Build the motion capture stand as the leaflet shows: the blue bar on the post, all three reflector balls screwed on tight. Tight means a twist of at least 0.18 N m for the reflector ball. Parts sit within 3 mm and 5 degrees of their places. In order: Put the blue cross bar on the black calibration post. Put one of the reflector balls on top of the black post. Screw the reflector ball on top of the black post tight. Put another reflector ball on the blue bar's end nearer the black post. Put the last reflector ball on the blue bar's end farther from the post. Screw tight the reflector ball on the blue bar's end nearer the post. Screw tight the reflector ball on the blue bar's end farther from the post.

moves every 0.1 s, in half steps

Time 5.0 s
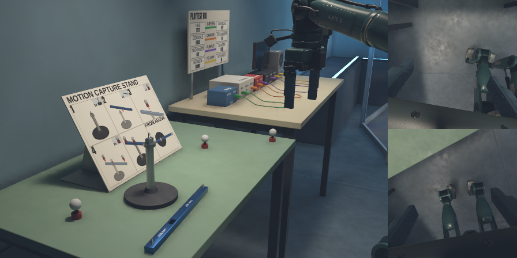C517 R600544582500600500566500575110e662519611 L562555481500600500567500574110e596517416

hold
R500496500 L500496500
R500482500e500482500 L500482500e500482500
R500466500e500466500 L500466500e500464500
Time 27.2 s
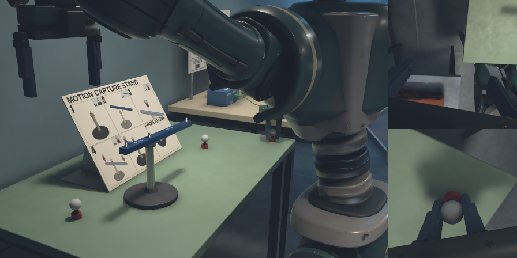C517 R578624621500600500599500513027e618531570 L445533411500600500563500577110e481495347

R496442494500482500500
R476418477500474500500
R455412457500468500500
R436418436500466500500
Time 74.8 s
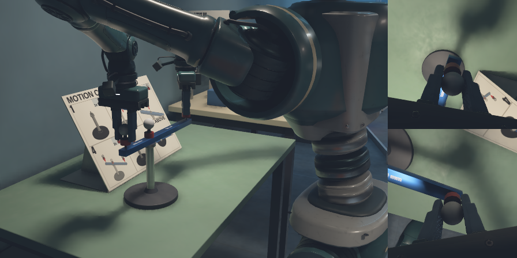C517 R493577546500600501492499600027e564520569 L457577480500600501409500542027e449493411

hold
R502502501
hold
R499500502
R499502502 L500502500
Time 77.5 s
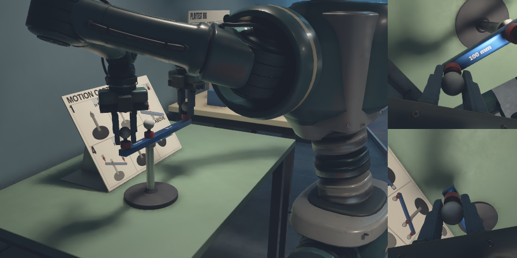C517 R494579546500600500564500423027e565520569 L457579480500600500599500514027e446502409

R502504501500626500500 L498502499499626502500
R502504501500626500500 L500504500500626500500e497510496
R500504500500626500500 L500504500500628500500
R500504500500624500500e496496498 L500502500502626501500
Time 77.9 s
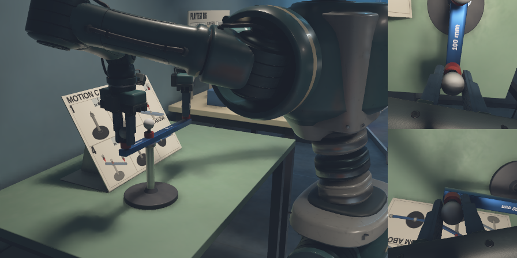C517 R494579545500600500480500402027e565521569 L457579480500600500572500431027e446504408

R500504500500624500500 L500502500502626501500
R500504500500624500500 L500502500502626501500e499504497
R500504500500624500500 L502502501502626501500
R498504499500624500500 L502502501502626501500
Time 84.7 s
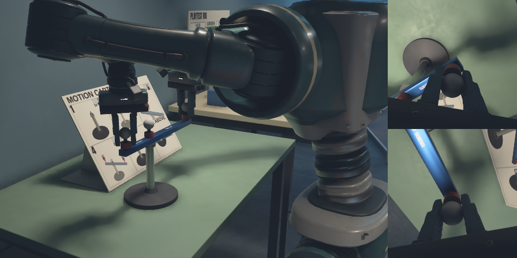C517 R493580546500600500419500558028e565520569 L456580480500600501406500467031e445509408

R498500499500374500500 L499500497500374500500
R500500500500374500500 L502500501500374500500e502490501
R500500500500376500500 L502500501500374500500
R499500502500376500500 L501500503500376500500e502490505
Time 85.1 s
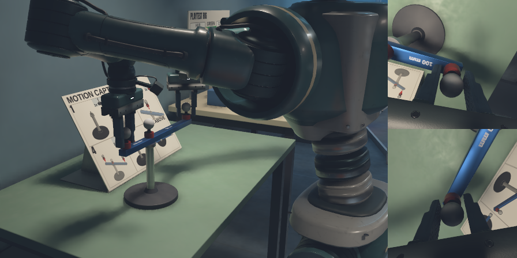C517 R493580545500600500401500483034e564520569 L456580480499600501458500409034e445507408

R499500502500376500500 L502500501500376500500
R500500500499376502500 L500500500500376500500e502488501
R500500500499376502500 L501500498500376500500
R500500500500376500500 L500500500500376500500
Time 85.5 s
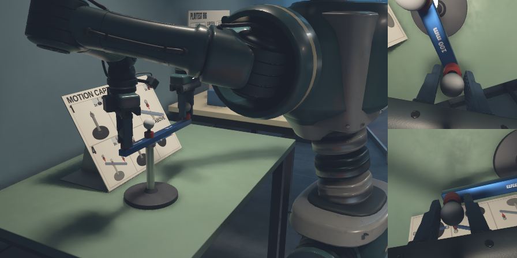C517 R493580545500600499461499408034e565521569 L457580480499600500554500416034e445505408

R502500501500374500500 L499500502501376498500e502492501
R500500500500376500500 L499500502501376498500
R501500498500376500500 L500500500500374500500e503488504
R501502498500374500500 L501500498500374500500
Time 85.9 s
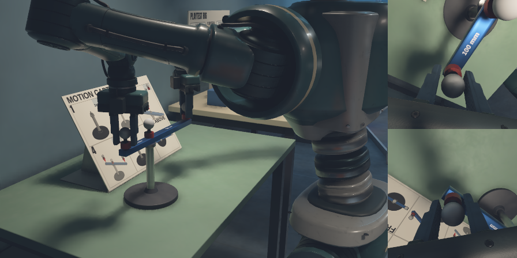C517 R494580546500600500547500412034e565521569 L457580480500600500599500490034e446504409

R500502500500376500500 L500500500500376500500e503488504
R499500502499376502500 L500500500500376500500
R500500500500376500500e500494500 L500500500500374500500e504486505
R500500500500376500500 L500500500501376498500
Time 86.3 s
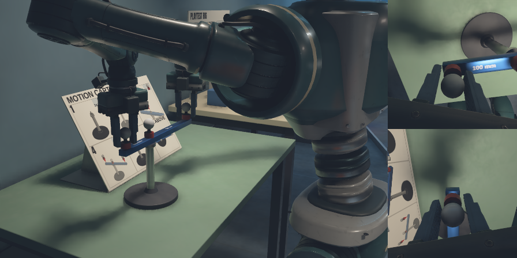C517 R493580546500600500596500471034e565521569 L457580480500600500578500563034e446501409

R498498499500376500500 L500500500501376498500e504486505
R500498500500376500500 L500500500500376500500
R500500500500376500500 L500500500500376500500
R500500500500374500500 L499500502500374500500e504486505
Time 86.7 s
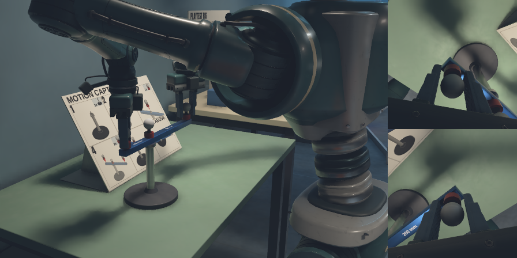C517 R493580546500600500575500566034e565521569 L457580480500600500488500599034e447499410

R500500500500376500500 L499500502500376500500
R500500500500376500500 L502500501500376500500e506482505
R500500500500384500500 L500500500500382500500
R500500500500426500500 L500500500500424500500
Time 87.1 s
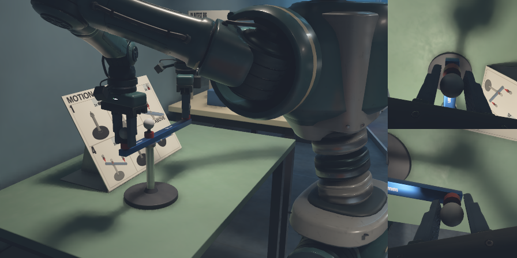C517 R493580546500600500499500600034e565521569 L457580480500600500416500555034e448496412

R500500500500470500500
hold
hold
R500500500500550500488 L501500498500550500488e498502495
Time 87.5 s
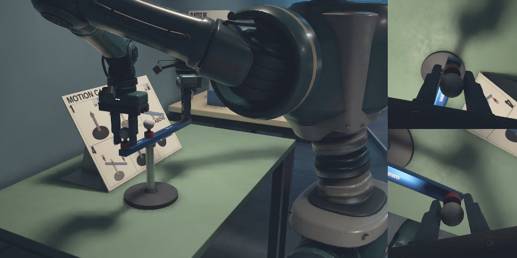C517 R493580546500600500485500599034e565522569 L457580480500600500410500543034e448495412

R500500500501600498500 L501500498500600500500
R500500500501622498500e498494499 L501502498500624500500e495514493
R500500500500624500500 L500502500500624500500
R500500500500624500491 L500502500500624500500
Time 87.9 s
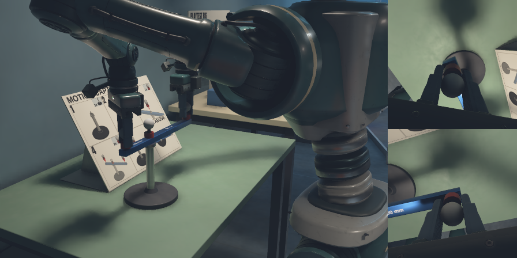C517 R493580546500600500559500581027e565521569 L457580480500600500467500594028e448498411

R499500502500626500500 L499502502500626500500e496514495
R499500502500626500500 L499500502500626500490
R500500500500626500500 L499500502500624500500e496512498
R500500500500624500500 L498500499500624500500
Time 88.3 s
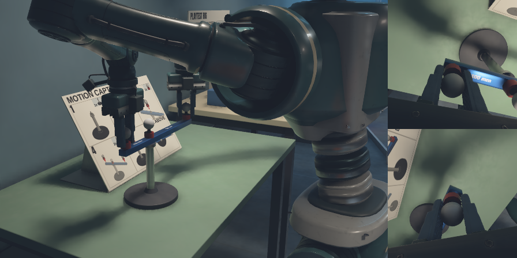C517 R493580546500600500599500515026e565521569 L457580480500600500543500590027e447501410

R500500500500624500500 L498500499500624500500e497508496
R502500501501624498500 L498500499500624500500
R502500501501624498500e500492500 L500500500500626500500e498508499
R502500501500626500500 L498500499500626500500
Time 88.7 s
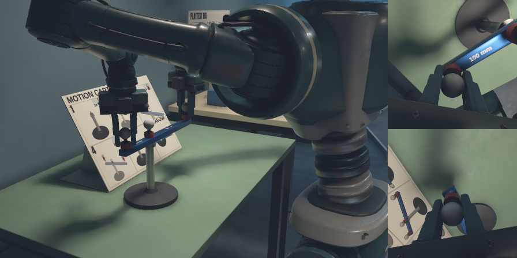C517 R494580546500600500566500425026e565521569 L457580480500600500599500512027e446503409

R502500501500626500500 L498500499500626500500e498510499
R500500500500624500500 L498500499499624502500
R500500500500624500500 L498500499502624501500e499506497
R500500500498624499500 L498500499500624500500
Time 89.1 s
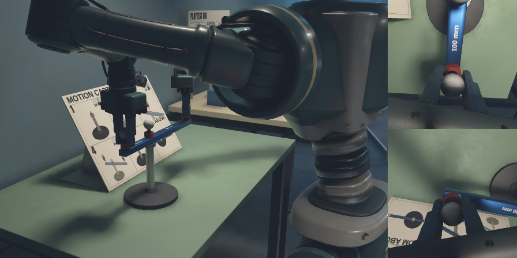C517 R493580545500600500482500402026e565521569 L457580480500600500571500429027e446505408

R500500500498624499500 L500500500499624502500
R500500500500626500500 L500502500502626501500e499504497
R500500500500624500500 L500502500502626501500
R500500500500626500500e500494500 L500502500500626500500e499502497
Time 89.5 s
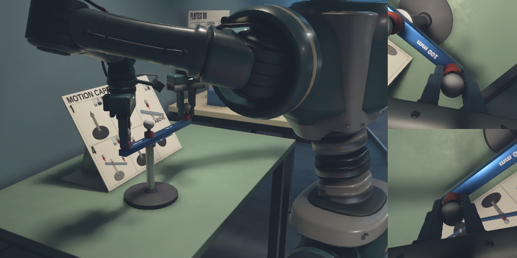C517 R493580545500600500412500452026e565521569 L456580480500600500489500401027e445506408

R500500500500624500500 L501500498500624500500
R500500500500624500500 L500500500502624501500
R500500500500626500500 L500500500500626500500e498506495
R500502500500626500500 L498500499500626500500
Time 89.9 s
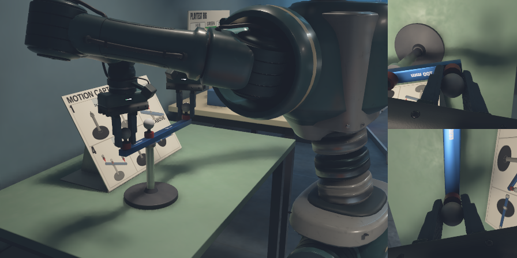C517 R493580545500600500408500539026e565520569 L456580480500600501415500447027e445508408

R500502500500608500500 L498500499500608500500
R500502500500526500500 L498500499500526500500
R500500500500434500514 L500500500500434500515e501496503
R500502500500384500507 L500500500500384500507
